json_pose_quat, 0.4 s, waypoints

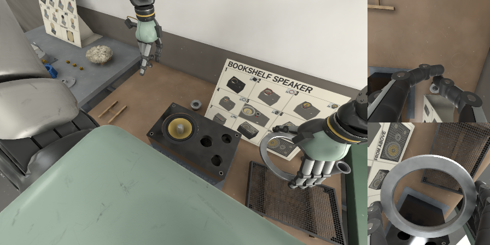R 372 -155 213, 0 0 -100, -83 -56 0, 126, tips 0 -83 141, 23 77 144, 0 80 143, -23 78 144. L 485 408 253, 0 0 -100, 100 1 0, 28, tips 0 16 146, 23 13 137, 0 -29 147, -23 -103 128. Base. Camera 112 37 587, 45 27 -85, 52 -85 0
{"right": {"position": [0.372, -0.155, 0.213], "rotation": [0.001, 0.882, -0.471, 0.002], "gripper": 0.126, "thumb": [0.000, -0.083, 0.141], "index": [0.023, 0.077, 0.144], "middle": [0.000, 0.080, 0.143], "ring": [-0.023, 0.078, 0.144]}, "left": {"position": [0.485, 0.408, 0.253], "rotation": [0.003, -0.702, -0.712, 0.001], "gripper": 0.028, "thumb": [0.000, 0.016, 0.146], "index": [0.023, 0.013, 0.137], "middle": [0.000, -0.029, 0.147], "ring": [-0.023, -0.103, 0.128]}, "base": [0.000, 0.000, 0.000]}

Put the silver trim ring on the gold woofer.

{"right": {"position": [0.361, -0.078, 0.213], "rotation": [-0.001, 0.882, -0.471, -0.001], "thumb": [0.000, -0.074, 0.145], "index": [0.023, 0.075, 0.145], "middle": [0.000, 0.072, 0.146], "ring": [-0.023, 0.075, 0.145]}, "left": {"rotation": [0.002, -0.702, -0.712, 0.001], "gripper": 0.027, "thumb": [0.000, 0.015, 0.146], "index": [0.023, 0.014, 0.136], "middle": [0.000, -0.030, 0.147], "ring": [-0.023, -0.103, 0.129]}}
